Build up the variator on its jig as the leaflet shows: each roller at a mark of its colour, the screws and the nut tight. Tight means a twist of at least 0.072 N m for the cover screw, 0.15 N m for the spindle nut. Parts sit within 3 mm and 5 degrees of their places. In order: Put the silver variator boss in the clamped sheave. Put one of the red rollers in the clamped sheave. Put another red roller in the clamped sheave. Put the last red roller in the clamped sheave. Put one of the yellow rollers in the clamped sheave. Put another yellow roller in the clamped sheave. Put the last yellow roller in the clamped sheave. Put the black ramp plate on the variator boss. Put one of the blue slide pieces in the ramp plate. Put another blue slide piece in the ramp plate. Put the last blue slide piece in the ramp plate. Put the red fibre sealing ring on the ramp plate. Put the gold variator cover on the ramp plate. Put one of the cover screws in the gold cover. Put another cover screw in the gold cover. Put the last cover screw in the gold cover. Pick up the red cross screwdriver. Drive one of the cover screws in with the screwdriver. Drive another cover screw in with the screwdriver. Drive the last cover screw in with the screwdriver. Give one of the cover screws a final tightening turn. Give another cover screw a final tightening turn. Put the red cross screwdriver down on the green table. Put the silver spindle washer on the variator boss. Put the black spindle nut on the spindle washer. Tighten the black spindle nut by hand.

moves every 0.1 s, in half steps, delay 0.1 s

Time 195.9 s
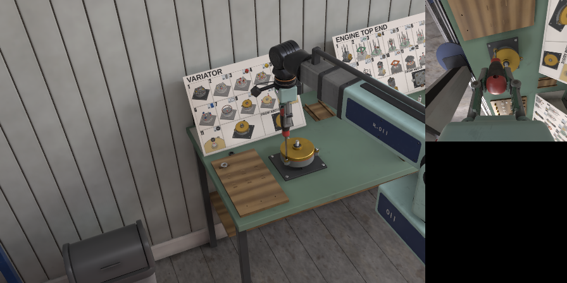C538 R533727559500600500494500600031e546670538

R504506498500646500500
R502506499500604500500
R500506500500558500500
hold
hold
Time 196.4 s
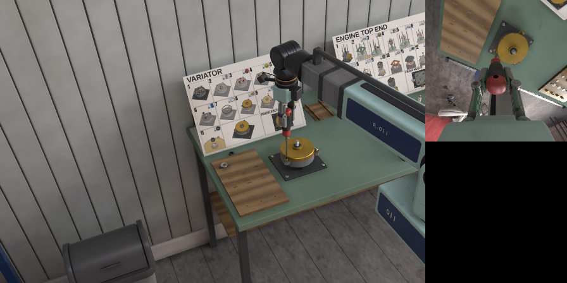C538 R533727558500600500566500575031e547670537

hold
hold
R500494500500494500500
R500486500500482500500
R498484501500442500500
R498488501500398500500
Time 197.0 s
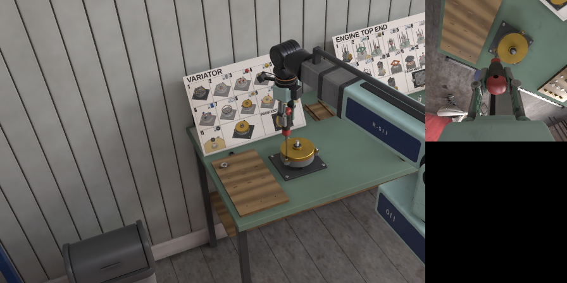C538 R533726558500600500563500578031e547670537

R496496502500366500500
R496500502500354500500
R496500502500350500500
R496500500501350502500
R496500500500348500500
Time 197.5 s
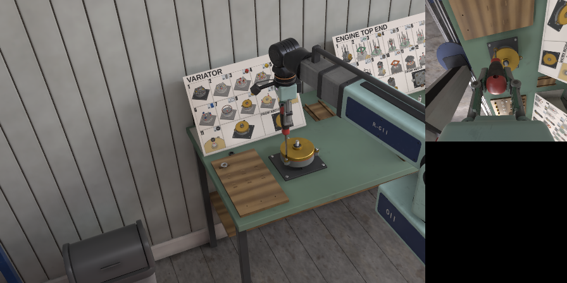C538 R533725559500600500472500596031e546669537

R496500497500350500500
R496500497500350500500
R498500496500350500500
R498500496500348500500
R498500496500348500500
